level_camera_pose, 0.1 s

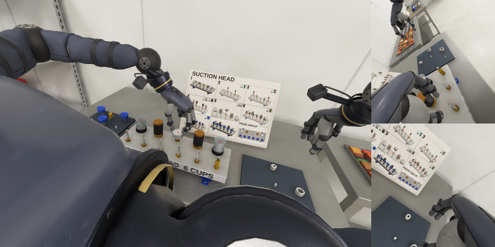R 384 282 371, 0 100 0, 33 0 95, 52, tips 15 13 124, 24 80 126, 6 80 126, -10 40 66, -21 39 60. L 3 320 451, 0 100 -2, -98 0 20, 24, tips 15 -27 125, 24 -66 126, 6 -66 125, -10 -41 66, -22 -40 59. Base. Camera 489, 5 55 83, 100 -8 0
R596571343500600500533500595052t500500500i500500500m500500500r500500500l500500500 L501580363500600498402500520024t500500500i500500500m500500500r500500500l500500500 B500500500

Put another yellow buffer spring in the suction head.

Rl500500499 L489581368500600498400500504024t499500500i500499500
